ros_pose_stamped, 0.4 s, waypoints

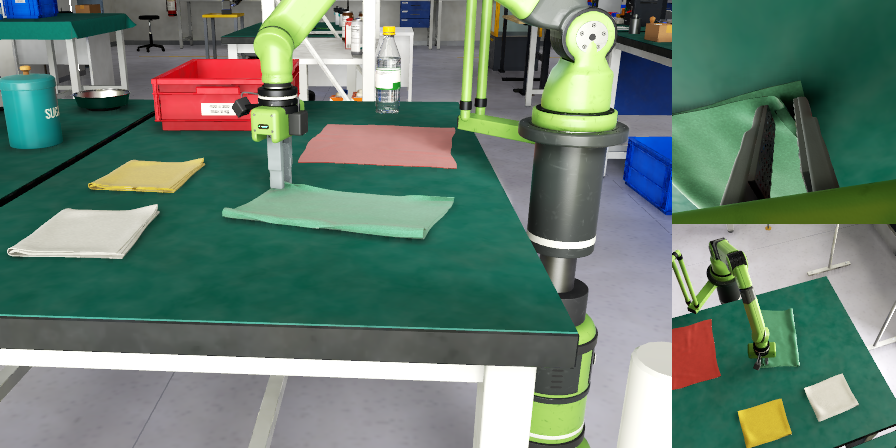R 358 -309 7, 0 1 -100, -88 -48 0, 19. Camera 1013 595 340, -61 -72 -34, -76 65 -1
pose: {position: {x: 0.3584, y: -0.3092, z: 0.0066}, orientation: {x: -0.861, y: 0.509, z: 0.002, w: 0.004}}
gripper: {position: 0.0194}

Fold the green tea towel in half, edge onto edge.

pose: {position: {x: 0.3551, y: -0.3032, z: 0.0400}, orientation: {x: -0.861, y: 0.509, z: 0.002, w: 0.004}}
gripper: {position: 0.0342}
